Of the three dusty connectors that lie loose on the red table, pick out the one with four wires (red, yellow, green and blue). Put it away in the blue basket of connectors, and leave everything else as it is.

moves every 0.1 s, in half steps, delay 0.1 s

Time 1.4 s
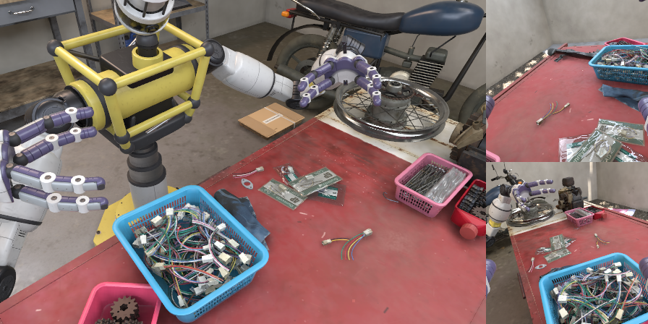C538 R420630418593507536535513407201t529383735i529616735m471616735r471384735e325738411 L580645527470507405407522531202t529617735i529383734m471383734r471617734e574726680

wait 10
R500496500 L500496500
R498488501e496488501 L498486501e499488498
R498476501e492474503 L498474501e497476499
R497464502e492464506 L497462502e496464501
R498456501e491454504 L500456500e496454501
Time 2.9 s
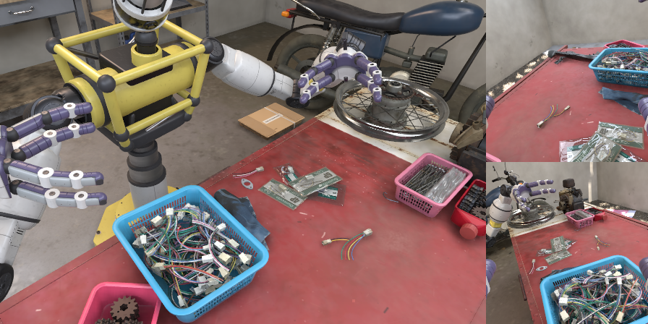C538 R419626418593507537536513407201t529383735i529616735m471616735r471384735e325736411 L580640527470507405407522531202t529617735i529383734m471383734r471617734e573724679

R498448501e491448501 L500450500e497450499
R500446500e490444499 L500446500e499446498
R500450500e492450503 L500450500e497450499
R500454500e493454504 L500454500e497452502
R500458500e494458506 L502458499e495456503
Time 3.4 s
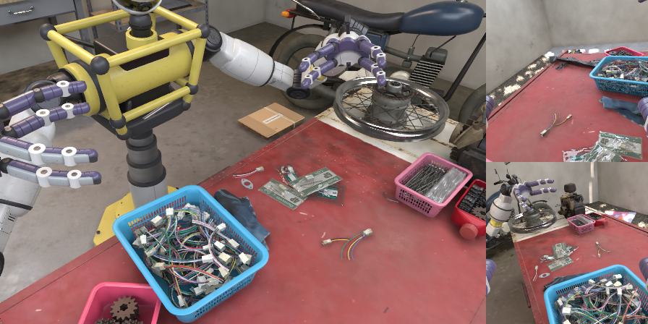C538 R419612419593507537536513408201t529383735i529616735m471616735r471384735e323722411 L580627528470507405407522531202t529617735i529383734m471383734r471617734e573711679

R500454500e496456505 L500454500499500498500e496454501
R500458500e497460507 L498460501e495456503
R501458497e496458505 L500460500e495456503
R500458500e493458504 L500458500e497456502
R500460500e494458506 L502458499e497456502
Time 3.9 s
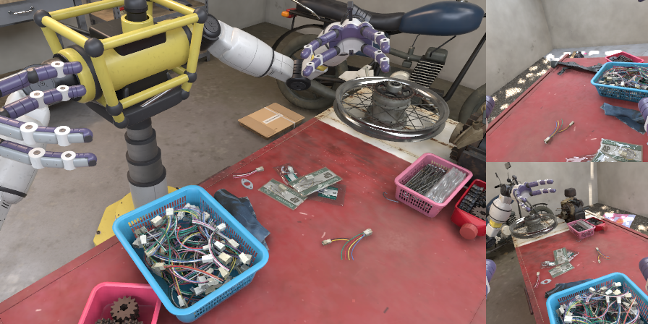C538 R419601418593507537536513407201t529383735i529616735m471616735r471384735e322710412 L580616528470507405408522531202t529617735i529383734m471383734r471617734e572699679

R500456500e493456504 L502456499e496454501
R500458500e495456503 L500458500e497456502
R502458499e495456503 L500458500e497456502
R500458500e495458503 L500460500e497456502
R500458500e493456504 L502460499e497456502
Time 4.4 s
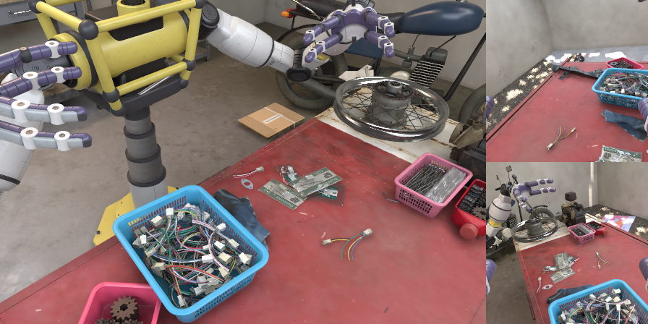C538 R420590418593507537536513407201t529383735i529616735m471616735r471384735e321698413 L580604528470507405408522531202t529617735i529383734m471383734r471617734e571687679

R500458500e493456504 L500460500e498456501
R502460499e493458504 L500460500e498458501
R502462499e493460504 L502462499501498502500e497458502
R500468500e494466509 L500468500e495462503
R500480500e494476509 L500480500e493472504
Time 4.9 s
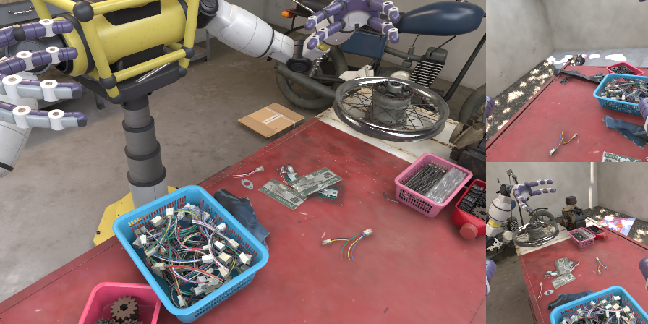C538 R420579418593507537536513407201t529383735i529616735m471616735r471384735e319687414 L580594527470507405407521531202t529617735i529383734m471383734r471617734e570676679

R500492500e494488506 L500492500e497486502
R502498499e496496501 Le500496500
R500498500
hold
hold
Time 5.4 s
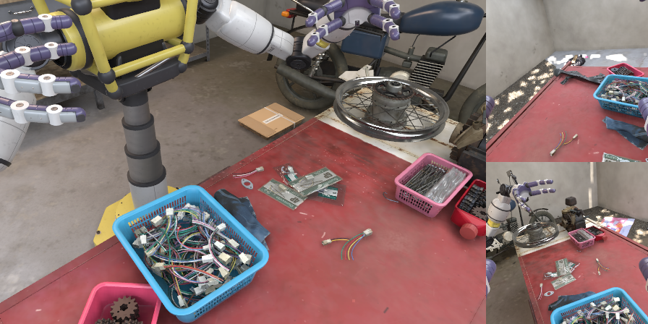C538 R420577418593507536535513407201t529383735i529616735m471616735r471384735e318684415 L580593527470507405407521530202t529617735i529383734m471383734r471617734e569672680

R517502503498500501500t500502500i500498500m500498500r500502500
R538506506498500504500t500512500i500488500m500488500r500512500
R565510512496500508500 L502500499
R584516514495502511500t500510500i500489500m500489500r500511500
R597520515493502512500t500506499i500490499m500490499r500510499
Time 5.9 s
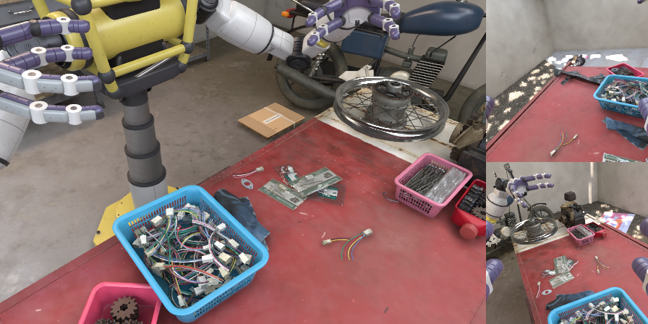C538 R430579420592512537535512407184t529395735i529605735m471605735r471395735e319681413 L580592527470507405407522531202t529617735i529383734m471383734r471617734e569672680

R602526516493502514500t500505500i500489500m500489500r500511500
R603530518491502516500t500505500i500489500m500489500r500511500
R602532519491502516500t500507500i500488500m500488500r500512500e539458472 L499500503500500500500
R598532517491504516500t500508500i500489500m500489500r500511500e547460473
R599536516489504517500t500509500i500489500m500489500r500511500e555458475
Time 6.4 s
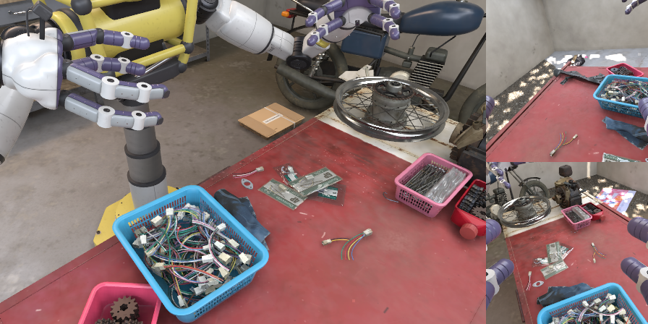C538 R456588425589529536534511407157t529405735i529588735m471588735r471412735e325668405 L580592527470507405407522531202t529617735i529383734m471383734r471617734e569672679

R600538517488504518500t500509500i500488500m500488500r500512500e564458477
R599540518488504518500t500509500i500488500m500488500r500512500
R598544517491504518500t500509500i500488500m500488500r500512500
R598546517489504519500t500509500i500488500m500488500r500512500
R598548517489502519500t500510500i500488500m500488500r500512500
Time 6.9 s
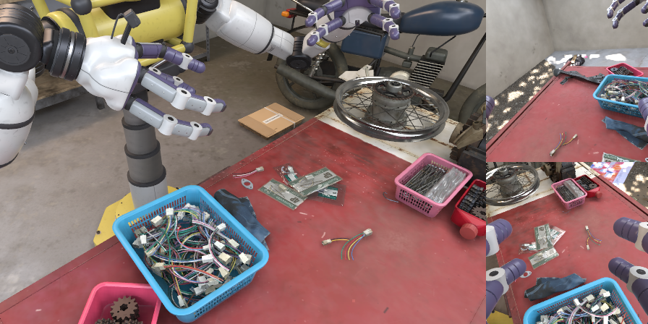C538 R482599429582548531532508405125t529419735i529570735m471570735r471430735e344657399 L580592527470507405407522531202t529617735i529383734m471383734r471617734e569672680

R596548518488502518500t500510500i500488500m500488500r500512500
R595552516488504518500t500510500i500488500m500488500r500512500e589476503
R593552517489504517500t500511500i500488500m500488500r500512500e590482509
R594554519489504517500t500512500i500488493m500488493r500512493
R593556517488504515500t500512500i500488485m500488485r500512485
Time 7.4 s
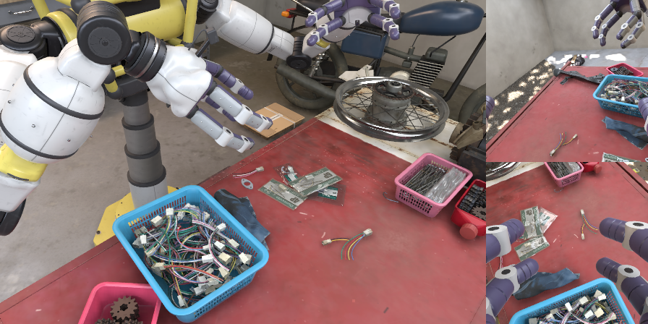C538 R507614433572565526531505405090t529436735i529552735m471552735r471448735e368649399 L580592527470507405407521531202t529617735i529383734m471383734r471617734e569672680

R590556517490502514500t500512500i500487477m500487477r500513477
R590558517491502511500t500512494i500489483m500489483r500511483
R589562515492504510500t500512487i500497491m500497491r500503491
R588564516493504507500t500511483i500497498m500497498r500503498
R587564514t500512482i500498499m500498499r500502499e558516529
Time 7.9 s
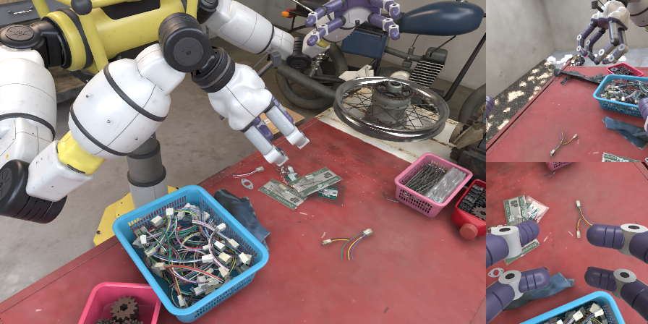C538 R530630437562575521530502405053t529456725i529535711m471535711r471465711e389644404 L580592527470507405407521531202t529617735i529383734m471383734r471617734e569672680

R588566516t500510494i500496498m500496498r500504498e550528532
R588570516498502497500t500505504i500487495m500487495r500513495e545530532
R584568514t500496504i500499500m500499500r500501500e543528532
R582570515t500502493i500500501m500500501r500500501
R582572515t500502492i500506503m500506503r500494503
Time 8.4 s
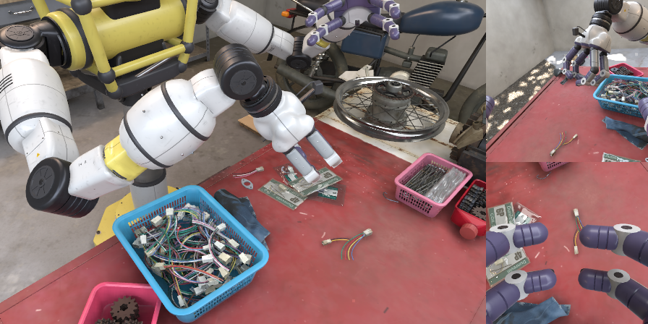C538 R553648441561577520530501405037t529465718i529528709m471528709r471472708e403649412 L580592527470507405407521531202t529617735i529383734m471383734r471617734e569672680

R582574515
R581574513t500500499
R578576513
R577576514e539528541
R578578516e542528544
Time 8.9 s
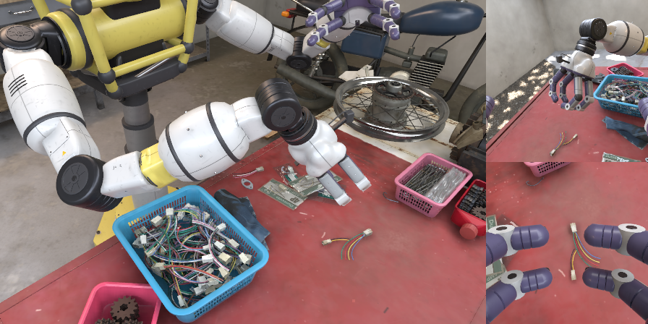C538 R574667444561577520530501405038t529468711i529532711m471532711r471468711e415653421 L580592527470507405407522531202t529617735i529383734m471383734r471617734e569672680

R577580514e539524544
R572582514e539522544
R569582514e537522545
R568588512e537522548
R565586512e537518548
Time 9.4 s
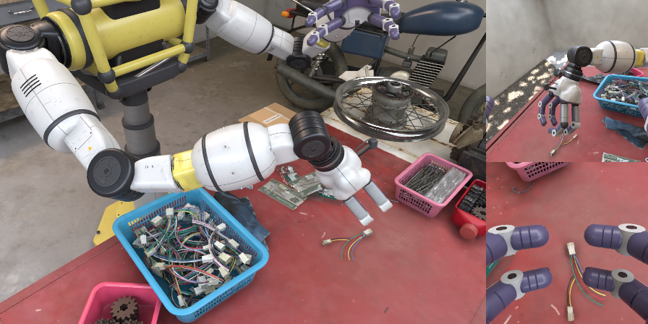C538 R593688448561577521531502405038t529468711i529532711m471532711r471468711e428657433 L580592527470507405407521531202t529617735i529383734m471383734r471617734e569672680

R550574510e527518540
R536562507
R522542504
R511528502
R506512501
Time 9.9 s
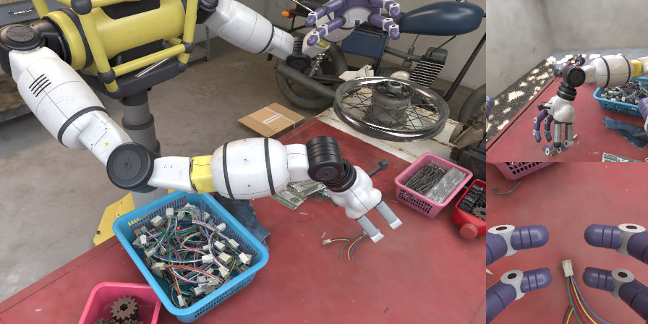C538 R604705450562576520530501405038t529468711i529532711m471532711r471468711e436659444 L580592527470507405407521531202t529617735i529383734m471383734r471617734e569672680

hold
R501500502
hold
hold
R500500500
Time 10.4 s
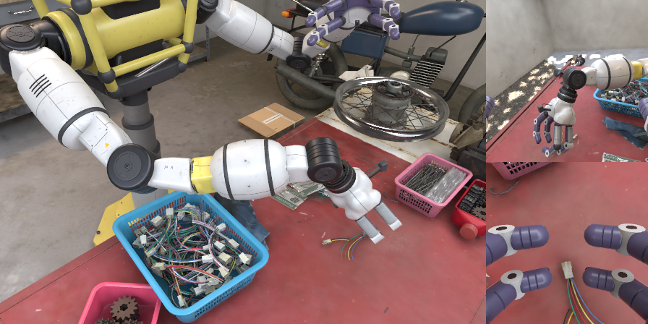C538 R604706450562576519529500404038t529468711i529532711m471532711r471468711e435660444 L580592527470507405407521531202t529617735i529383734m471383734r471617734e569672680

R503508501
R506520501
R508532504 L502500499
R509540503
R507538503
R504532499
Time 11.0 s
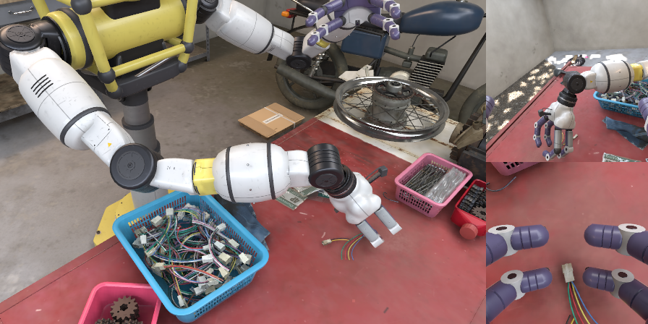C538 R606712451562576519529500404038t529468711i529532711m471532711r471468711e437661446 L580592527470507405407522531202t529617735i529383734m471383734r471617734e569672680

R503520501
R501514502
R501508502
hold
hold
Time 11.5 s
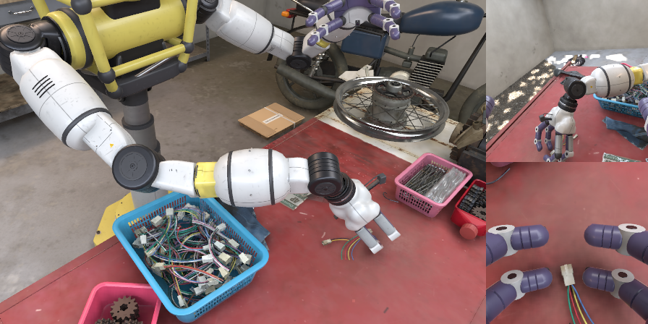C538 R606717451562576519529500404038t529468711i529532711m471532710r471468710e437663448 L580592527470507405407522531202t529617735i529383734m471383734r471617734e569672680

Rt500506500i500495500m500495500r500505500
hold
Ri500495500m500495500r500505500
Rt500503500i500495500m500495500r500505500
Ri500495500m500495500r500505500
Rt500502500i500495500m500495500r500505500
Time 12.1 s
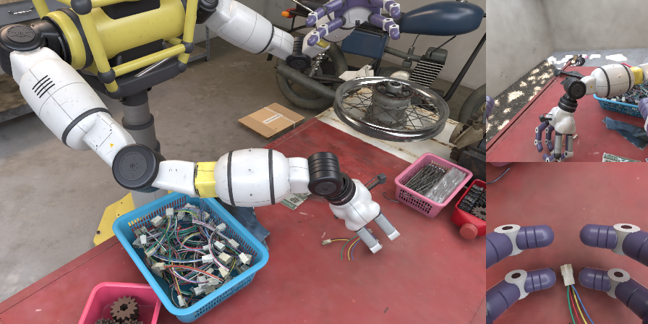C538 R606717451562576519529500404027t529474711i529526711m471527710r471474710e437663448 L580592527470507405407522531202t529617735i529383734m471383734r471617734e569672680

Rt500503500i500495500m500495500r500505500
Rt500504500i500495500m500496500r500504500
Rt500504500i500495500m500496501r500504501
Rt500504500i500495500m500496501r500504501
Rt500504500i500495500m500495500r500505500
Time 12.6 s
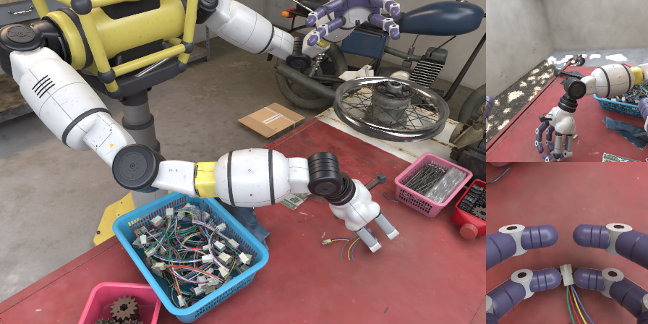C538 R606717451562576519529500404014t529479711i529519711m471520710r471480710e437663448 L580592527470507405407522531202t529617735i529383734m471383734r471617734e569672680

Rt500504500i500495500m500501500r500499500
Rt500504500i500495500
Rt500504500i500495500
Rt500505500i500496500
Rt500505500
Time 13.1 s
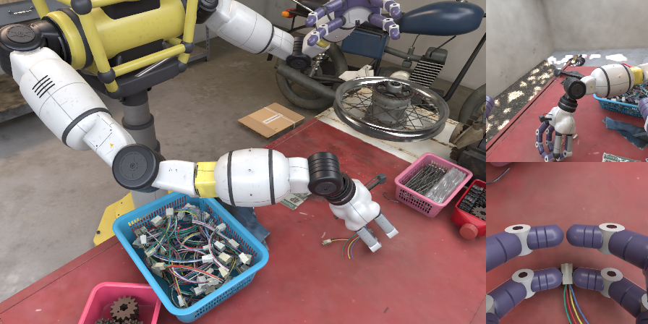C538 R606717451562576519529500404001t529485711i529511711m471519711r471481711e437663448 L580592527470507405407522531202t529617735i529383734m471383734r471617734e569672680

Rt500505500
Rt500500498i500497498m500498499r500502499
Rt500501497i500494497m500495498r500505498
Rt500503496i500491495m500492496r500508496
Rt500505497i500491495m500492496r500508496
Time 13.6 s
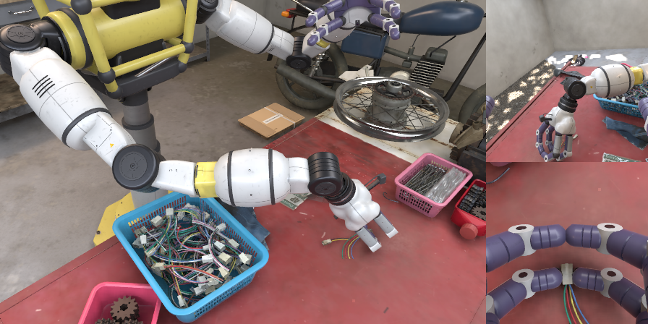C538 R606717451562576519529500404000t529487710i529510711m471518710r471482710e437663448 L580592527470507405407522531202t529617735i529383734m471383734r471617734e569672680

hold
hold
R500488500
R500476500
R499456498
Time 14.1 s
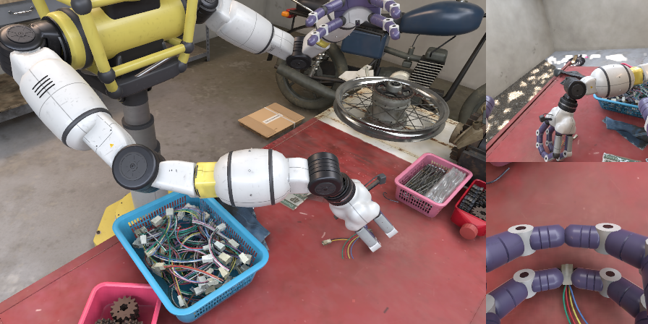C538 R606717451562576519529500404000t529488710i529508710m471517709r471483710e437663448 L580592527470507405407521531202t529617735i529383734m471383734r471617734e569672680

R497444499e506482491
R497428499e505476489
R494422499e503470486
R491416497e502466482
R488420496501500502500
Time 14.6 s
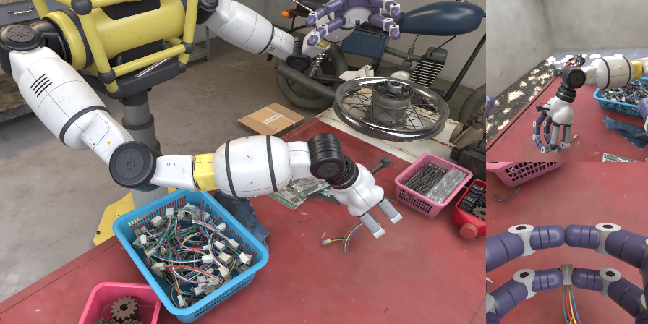C538 R606701451563576519529500404000t529488710i529508710m471517709r471483710e437658444 L580592527470507405407521531202t529617735i529383734m471383734r471617734e569672680

R491440497
R494464499
R497484499
hold
hold
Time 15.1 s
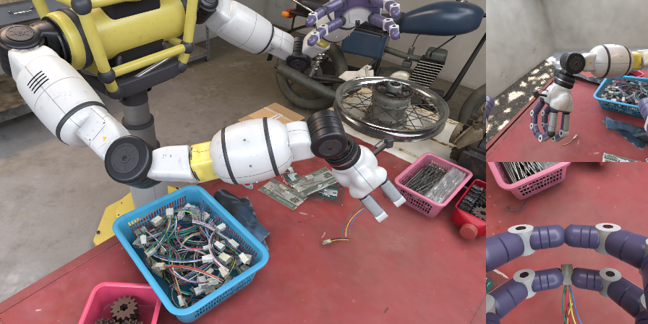C538 R603687450562576519529500404000t529488710i529508710m471517709r471483710e437652441 L580592527470507405407521531202t529617735i529383734m471383734r471617734e569672680

R500500500
hold
hold
hold
hold
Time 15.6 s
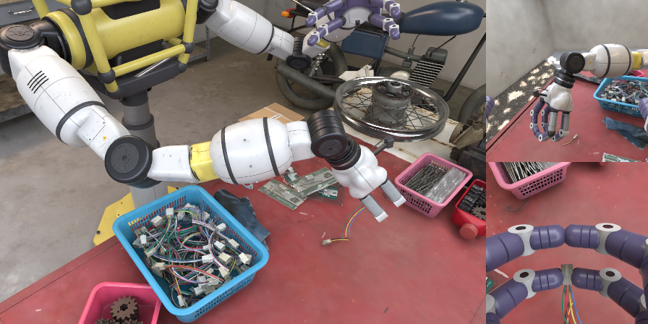C538 R603687450562576519529500404000t529488710i529508710m471517709r471483710e437652441 L580592527470507405407522531202t529617735i529383734m471383734r471617734e569672680

hold
R497496499
R488478496500504500500
R472458494500510500500
R447438489501518502500
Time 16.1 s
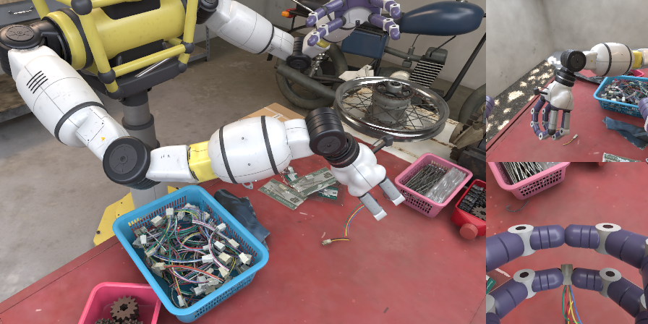C538 R602684450563576517526500404000t529488710i529508710m471517709r471483710e436652440 L580592527470507405407521531202t529617735i529383734m471383734r471617734e569672680

R429430487502522503500e455502453
R413432481502526506500e450504454
R407444483503528508500e452502457
R403454481503530508500e453500459
R397460479503532508500e456500462
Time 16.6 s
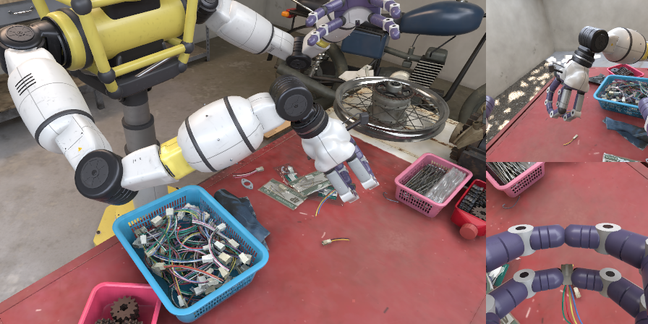C538 R581668445564577502502501400000t529488710i529508710m471517709r471483710e423654428 L580592527470507405407521531202t529617735i529383734m471383734r471617734e569672680

R396466478503534508500e458498466
R396474478504536509500e464496471
R395480479505536511500e467496476
R395482479503536512500e472492480
R392486476502538511500e467472469
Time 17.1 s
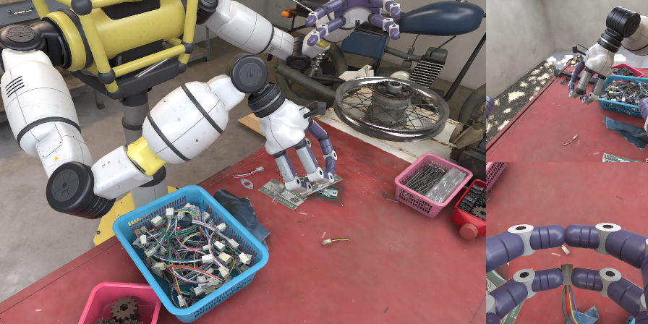C538 R552660439560578483469503405000t529488710i529508710m471517709r471483710e409656418 L580592527470507405407521531202t529617735i529383734m471383734r471617734e569672680

R394492477502538511500e455438451
R392498476502536511500e446410440
R392498476503534512500e438402440
R390506475503532512500e436400447
R392512476505530511500e433400453
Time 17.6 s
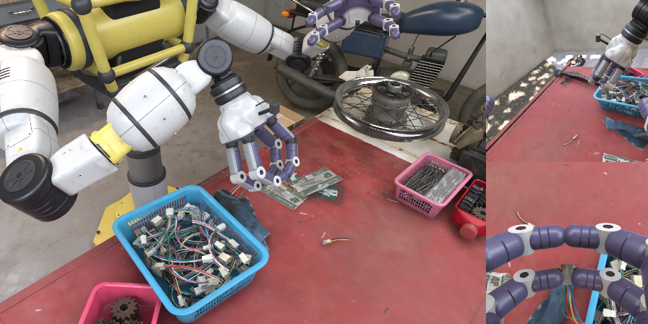C538 R523658432549580465439502421000t529488710i529508710m471517709r471483710e394643405 L580592527470507405407522531202t529617735i529383734m471383734r471617734e569672680

R394520474505528511500e434418462
R391526474507526510500e428432468
R397536475507518510500e423466474
R398546474506512508500e417496481
R405562477504506507500
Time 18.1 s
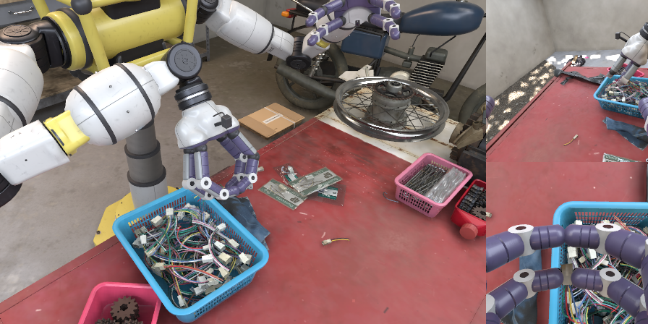C538 R495665425537582457424501435000t529488710i529508710m471517709r471483710e373626395 L580592527470507405407522531202t529617735i529383734m471383734r471617734e569672680

R416572479
R434576484502502506500
R452578489
R472574494
R485566496
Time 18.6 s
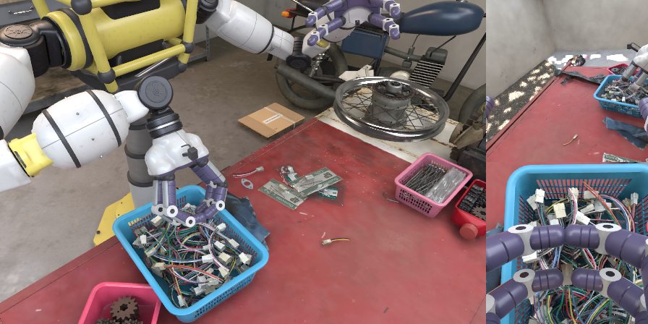C538 R477685421535584457422500437000t529488710i529508710m471517709r471483710e352633393 L580592527470507405407521530202t529617735i529383734m471383734r471617734e569672680

R493552500
R496542501
R498526501
R500516500
hold
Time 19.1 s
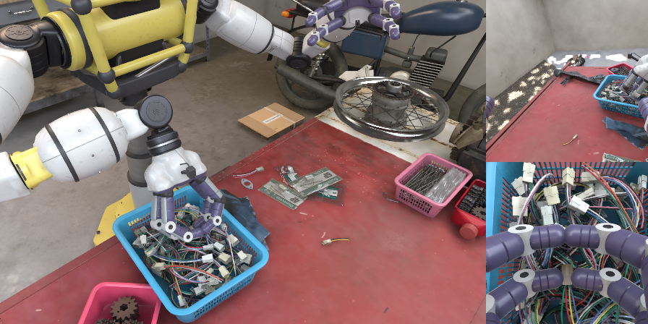C538 R475696421534584457422500437000t529488710i529508710m471517709r471483709e348639394 L580592527470507405407522531202t529617735i529383734m471383734r471617734e569672680

hold
hold
R500502500
Rt500503497i500495496m500495497r500505497
Rt500495499i500506499m500502499r500498499
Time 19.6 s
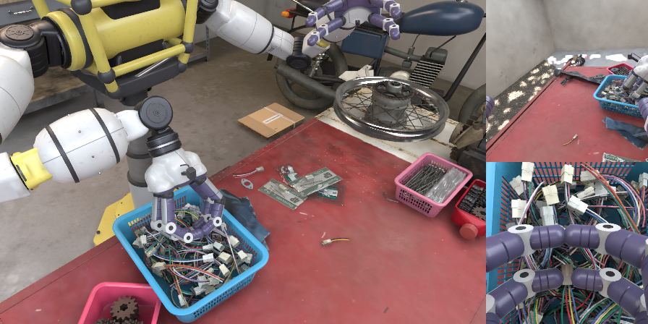C538 R476696421534584458422500437000t529488710i529508710m471517709r471483709e348639394 L580592527470507405407521531202t529617735i529383734m471383734r471617734e569672680

Rt500486501i500517501m500510501r500491501
Rt500483503i500521501m500512501r500488501
Rt500488501m500511502r500488502
Rm500505501r500490502
hold
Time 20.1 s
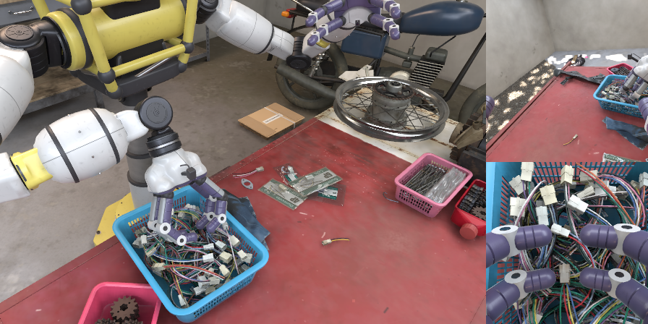C538 R476696421534584458422500437032t529471711i529528710m471529710r471471710e348639394 L580592527470507405407522531202t529617735i529383734m471383734r471617734e569672680

Rr500498501
Rr500501500
Rr500503499
R500494500
R500482500
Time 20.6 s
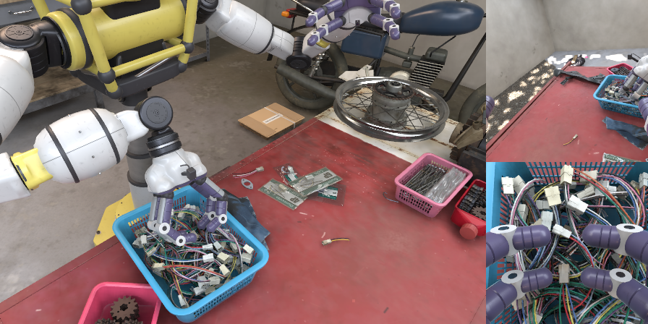C538 R476696421534584458422500437034t529470710i529530710m471530711r471469711e348639394 L580592527470507405407521531202t529617735i529383734m471383734r471617734e569672680

R498466501r500501500
R496450505
R492434510t500492504i500512511m500512510r500488511
R488422515t500486518i500524525m500524524r500476524e509458492
R486416519t500472523i500527521m500527521r500473521
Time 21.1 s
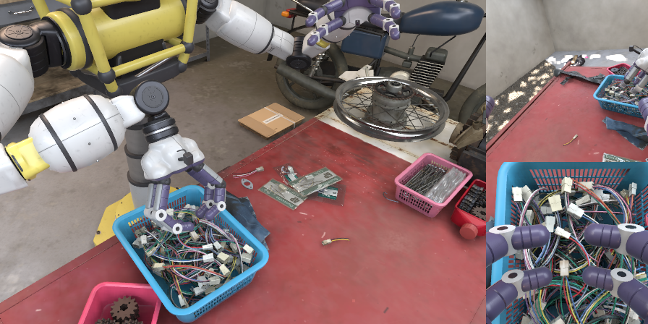C538 R474684422535584458422500437045t529466713i529536717m471536717r471464717e349635393 L580592527470507405407522531202t529617735i529383734m471383734r471617734e569672680

R483414521i500518512m500518512r500482512
R481416525t500486507
R479416526t500492503
R482432524t500499499e517454496
R488454518t500501499e507442496
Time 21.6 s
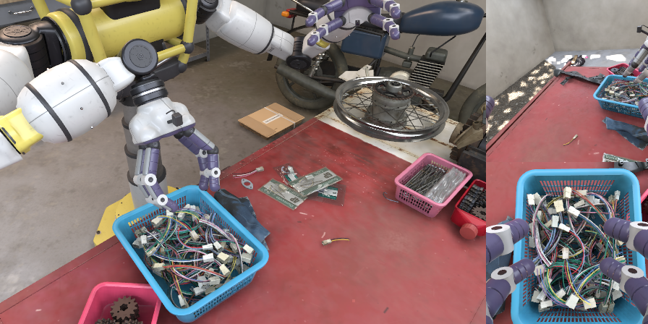C538 R469662428535584458422501437095t529438736i529559735m471559734r471441735e351624392 L580592527470507405407522531202t529617735i529383734m471383734r471617734e569672680

R494476509e503454498
Re502476499
hold
hold
R500498500
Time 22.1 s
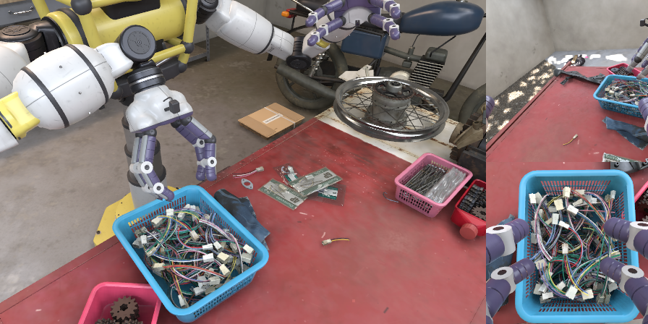C538 R468658430534584458422500437093t529440735i529559735m471559734r471441735e352616391 L580592527470507405407521531202t529617735i529383734m471383734r471617734e569672680

hold
hold
hold
hold
hold
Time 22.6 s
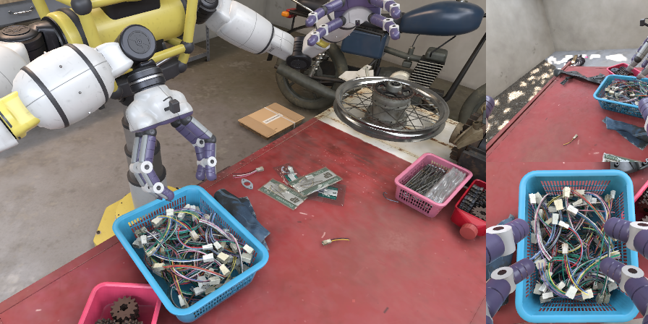C538 R468657430534584458422500437093t529440735i529559735m471559734r471441735e352615391 L580592527470507405407522531202t529617735i529383734m471383734r471617734e569672680

hold
hold
hold
hold
hold
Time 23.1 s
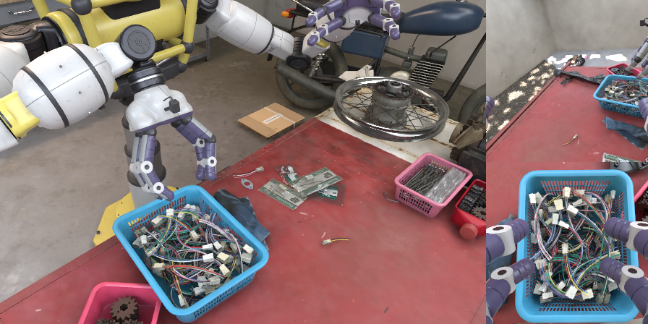C538 R468657430534584458422500437093t529440735i529559735m471559734r471441735e352615391 L580592527470507405407522531202t529617735i529383734m471383734r471617734e569672680

done
